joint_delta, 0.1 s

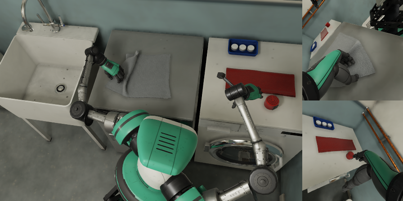R joints 131 20 -83 88 -101 93 -112, 561 15 224, 0 0 -100, 100 0 0, 96, tips 15 -12 123, 21 106 124, 4 106 125, -13 107 122, -28 104 102. L joints -55 50 89 87 115 -109 -93, 181 610 16, 1 0 -100, -50 86 0, 37, tips 15 -20 124, 21 -72 125, 4 -72 125, -12 -73 122, -28 -75 109. Torso joints 141. Camera -34 -316 1366, 20 44 -87, 82 -56 -10

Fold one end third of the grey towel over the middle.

R501497500497500501500500 L502499492504498506500492t501496500i500505500m500503500r500505500l500504500
